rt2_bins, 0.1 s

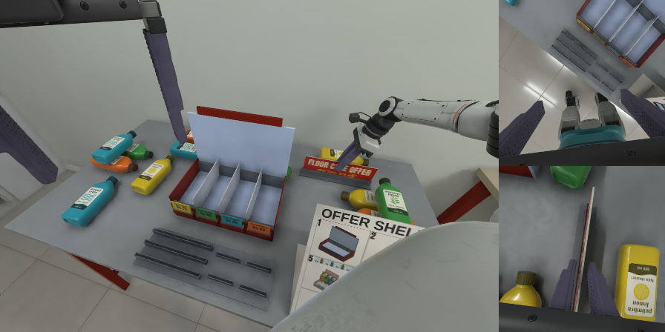R 448 -619 78, 23 21 -95, 69 -72 0, 20. L 372 -1 454, 0 0 -100, 0 -100 0, 128. Base. Head -30 43. Camera 142 -41 593, 63 -37 -68, -50 -87 0

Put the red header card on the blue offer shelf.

0 128 128 128 128 128 128 255 128 128 128 128 128 128 0 128 128 128 128 128
